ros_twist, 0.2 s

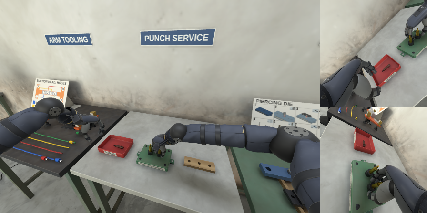R 572 36 49, 0 0 -100, 72 70 0, 28, tips 15 25 124, 21 68 125, 4 69 126, -13 69 122, -28 70 109. L 556 342 164, 0 0 -100, -93 38 0, 40, tips 15 -19 124, 24 -74 125, 6 -75 126, -10 -40 66, -21 -39 60. Base. Camera 142 6 545, 89 5 -46, 6 -100 0

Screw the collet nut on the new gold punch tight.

right_twist: {linear: {x: 0.000, y: -0.001, z: -0.002}, angular: {x: 0.00, y: 0.00, z: 0.00}}
right_gripper: {position: 0.027}
right_thumb: {thumb_x: 0.000, thumb_y: 0.007, thumb_z: 0.000}
right_index: {index_x: 0.000, index_y: -0.008, index_z: 0.000}
right_middle: {middle_x: 0.000, middle_y: -0.010, middle_z: 0.000}
right_ring: {ring_x: 0.000, ring_y: -0.008, ring_z: 0.000}
right_little: {little_x: 0.000, little_y: -0.008, little_z: 0.000}
left_twist: {linear: {x: 0.000, y: 0.000, z: 0.000}, angular: {x: 0.00, y: 0.00, z: 0.00}}
left_gripper: {position: 0.040}
left_thumb: {thumb_x: 0.000, thumb_y: 0.000, thumb_z: 0.000}
left_index: {index_x: 0.000, index_y: 0.000, index_z: 0.000}
left_middle: {middle_x: 0.000, middle_y: 0.000, middle_z: 0.000}
left_ring: {ring_x: 0.000, ring_y: 0.000, ring_z: 0.000}
left_little: {little_x: 0.000, little_y: 0.000, little_z: 0.000}
cmd_vel: {linear: {x: 0.000, y: 0.000}, angular: {z: 0.00}}
